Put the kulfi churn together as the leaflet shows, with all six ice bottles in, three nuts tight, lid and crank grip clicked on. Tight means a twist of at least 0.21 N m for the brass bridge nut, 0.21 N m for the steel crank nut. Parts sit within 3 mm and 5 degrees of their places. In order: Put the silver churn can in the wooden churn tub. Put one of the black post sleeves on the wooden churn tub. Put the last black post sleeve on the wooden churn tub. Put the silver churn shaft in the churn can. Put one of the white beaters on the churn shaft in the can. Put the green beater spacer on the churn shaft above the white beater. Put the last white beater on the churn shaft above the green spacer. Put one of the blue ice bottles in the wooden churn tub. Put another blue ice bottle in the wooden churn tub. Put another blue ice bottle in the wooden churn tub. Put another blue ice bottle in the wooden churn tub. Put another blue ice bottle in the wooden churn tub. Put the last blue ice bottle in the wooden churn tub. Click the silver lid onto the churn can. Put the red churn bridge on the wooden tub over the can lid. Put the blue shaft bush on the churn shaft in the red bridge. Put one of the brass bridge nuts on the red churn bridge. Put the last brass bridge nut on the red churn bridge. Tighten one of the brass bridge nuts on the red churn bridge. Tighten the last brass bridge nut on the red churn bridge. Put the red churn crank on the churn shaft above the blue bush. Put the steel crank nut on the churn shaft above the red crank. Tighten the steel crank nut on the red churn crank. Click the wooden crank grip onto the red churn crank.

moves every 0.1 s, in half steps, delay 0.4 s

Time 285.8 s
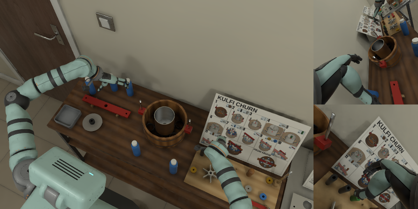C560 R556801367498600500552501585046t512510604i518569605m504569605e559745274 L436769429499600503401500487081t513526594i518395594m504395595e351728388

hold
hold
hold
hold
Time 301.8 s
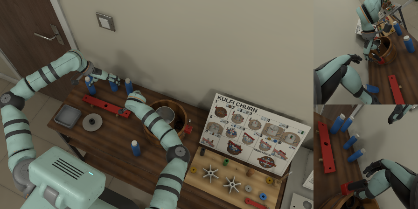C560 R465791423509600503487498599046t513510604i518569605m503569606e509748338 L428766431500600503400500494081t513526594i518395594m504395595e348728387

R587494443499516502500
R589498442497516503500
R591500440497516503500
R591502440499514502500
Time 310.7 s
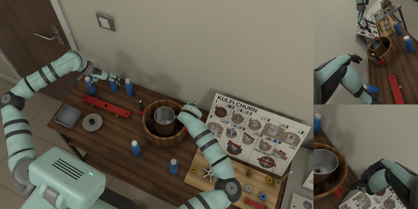C560 R525774397501600502525498597015t512525604i518551605m503554606e549739306 L428766431500600503400500494081t513526594i518395594m504395595e348728387

R499546496
R499546496
R501542496
R500536494
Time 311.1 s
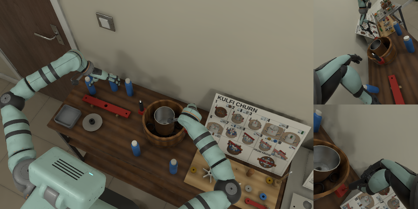C560 R525781397501600502525498597015t512525604i518551605m503554606e549742305 L428766431500600503400500494081t513526594i518395594m504395595e348728387

R501526496t500509498i500495498m500496498
R501516498t500509498i500494498m500495498
R501506498t500510498
hold
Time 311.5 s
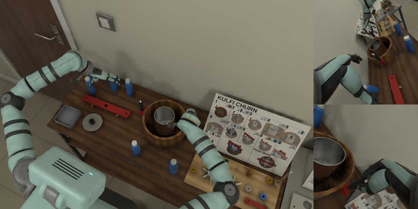C560 R525791397501600502525498597015t513525604i518552605m503554606e549748305 L428766431500600503400500494081t513526594i518395594m504395595e348728387

hold
Rt500505499i500497499m500497499
R501498498t500500499i500499500m500499500
Rt500499500i500501500m500501500
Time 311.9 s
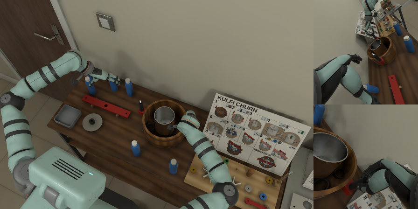C560 R525795397501600502525498597015t513525605i518551605m503554605e549750304 L428766431500600503400500494081t513526594i518395594m504395595e348728387

Rt500498500i500502500m500502500
Rt500498500i500503500m500503500
Rt500497500i500503500m500503500
R499498496t500492500i500509500m500508500
Rt500489500i499513500m500511500
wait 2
Rm501502500
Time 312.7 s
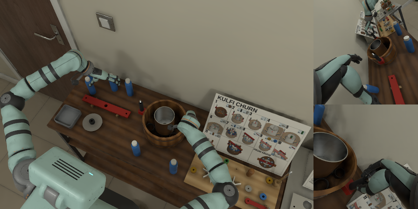C560 R525795397501600502525498597021t513522605i519555605m503557606e549751304 L428766431500600503400500494081t513526594i518395594m504395595e348728387

hold
hold
hold
hold
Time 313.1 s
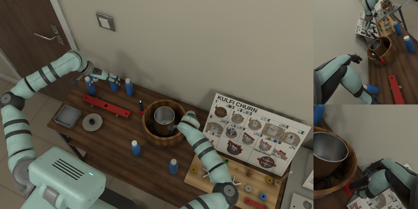C560 R525795397501600502525498597042t512512605i518567605m503567606e549751304 L428766431500600503400500494081t513526594i518395594m504395595e348728387

hold
R502482499
R504456499
R510438493500504500500
R524434482500508500500
R545448470500514500500e517464474
R569472457501518502500
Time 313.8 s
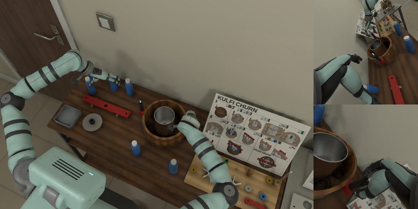C560 R526794397501600502525498597044t512511605i518567605m504568606e549750304 L428766431500600503400500494081t513526594i518395594m504395595e348728387

R585488448501520502500
R590490446498520501500
R590490444498520501500
R589494442500520500500
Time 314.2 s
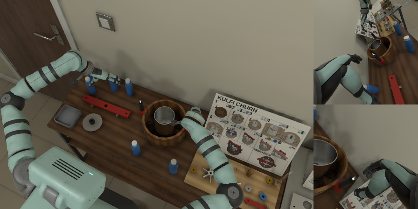C560 R531781394501600502531498595044t512511605i518567605m504568606e551742301 L428766431500600503400500494081t513526594i518395594m504395595e348728387

R589496442500520500500
R586496444498520501500
R584496446498520501500
R586492445500520500500
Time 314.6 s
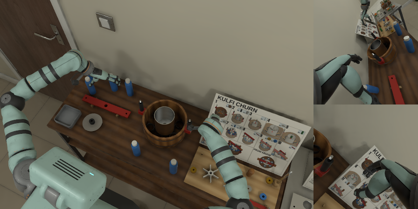C560 R551780382500600502545498589044t512511605i518567605m504568606e557739287 L429766431500600503400500494081t513526594i518395594m504395595e348728387

R588488445500520500500
R584488446500520500500
R580490447500520500500
R578492446498520501500
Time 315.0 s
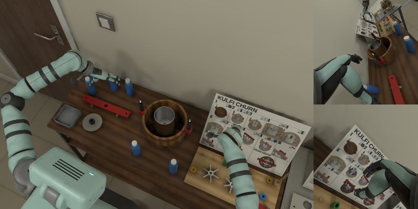C560 R570779370500600501558499581044t512511605i518567605m504568606e559736275 L429766431500600503400500494081t513526594i518395594m504395595e348728387

R578492446499520498500
R580492445499520498500
R584490444500520500500
R586492445500520500500
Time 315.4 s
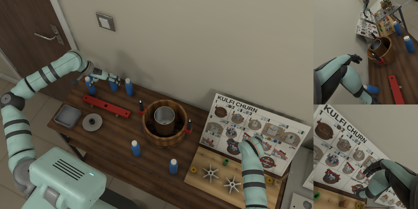C560 R590778358499600502570499571044t512511605i518567605m504568606e559734267 L429766431500600503400500494081t513526594i518395594m504395595e348728387

R581494449500518500500
R569496457499516498500e502504514
R551498468499512498500e500500515
R531498478499508498500
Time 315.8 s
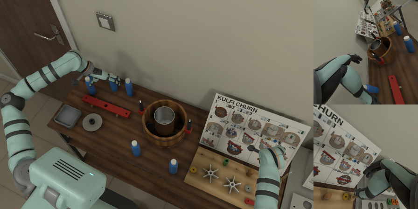C560 R608776346499600501580500560044t512511605i518567605m504568606e559733263 L429766431500600503400500494081t513526594i518395594m504395595e348728387

R515496487
R503496495499502498500
R498496499
hold
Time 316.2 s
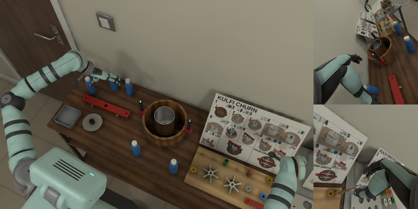C560 R624776337498600501587501550044t512511605i518567605m504568606e559733265 L429766431500600503400500494081t513526594i518395594m504395595e348728387

hold
hold
hold
R496496499
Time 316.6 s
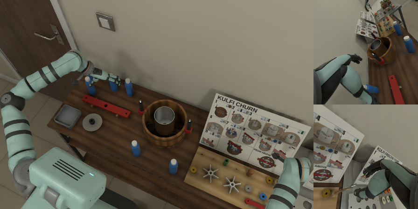C560 R626776335499600501588500548044t512511605i518567605m504568606e559733265 L429766431500600503400500494081t513526594i518395594m504395595e348728387

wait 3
Rt500498501i499503501m500496498
Rt500491501i498510501m500482489
Rt500484500i496516500m501471474
Rt500482498i496516498m501475466
Ri497511497m501486472
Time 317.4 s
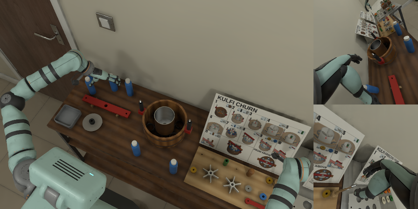C560 R626776335499600501588500548044t512511605i518568605m504568606e559733265 L429766431500600503400500494081t513526594i518395594m504395595e348728387

Ri499505498
Rm500498494
Rt501498500m500500496
Rm500501496
